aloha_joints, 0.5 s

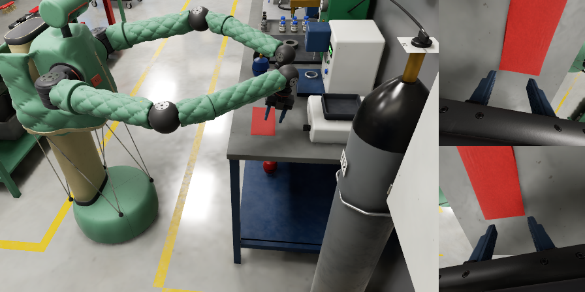R joints 91 22 -85 56 94 -105 -55, 990 -170 945, -21 0 -98, 98 0 -21, 53. L joints 103 9 -113 51 119 -91 -53, 988 15 945, -20 1 -98, -98 0 20, 53. Torso joints 557. Camera 954 -1377 1813, -13 75 -65, 99 13 -5
[1.796, 0.156, -1.969, 0.886, 2.084, -1.591, -0.918, 0.48, 1.591, 0.391, -1.484, 0.981, 1.646, -1.825, -0.964, 0.48, 0.557]

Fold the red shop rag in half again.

[1.891, 0.277, -1.983, 1.205, 1.974, -1.391, -0.743, 0.51, 1.606, 0.531, -1.475, 1.290, 1.570, -1.684, -0.813, 0.51, 0.560]
